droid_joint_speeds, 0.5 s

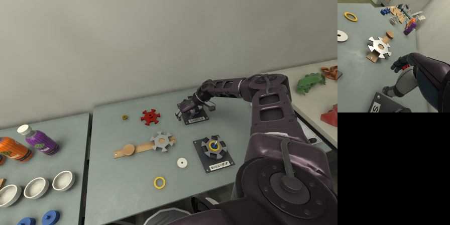R joints 73 62 -111 65 -32 48 80, 468 -351 97, 2 1 -100, 36 93 2, 46, tips 13 10 104, 20 68 105, 5 69 105, -9 34 56, -18 33 50. Torso joints 753. Base. Head -31 50. Camera 117 -43 689, 55 -33 -77, -51 -86 0

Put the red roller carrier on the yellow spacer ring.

[0.10, -0.40, -0.18, -0.15, -0.02, -0.58, 0.84, 0.43, 0.000, 0.000, 0.000, 0.000, 0.000, 0.000, 0.000, 0.000, 0.000, 0.000, 0.000, 0.000, 0.000, 0.000, 0.000, 0.000, 0.000, 0.000, 0.000, 0.00, 0.00]
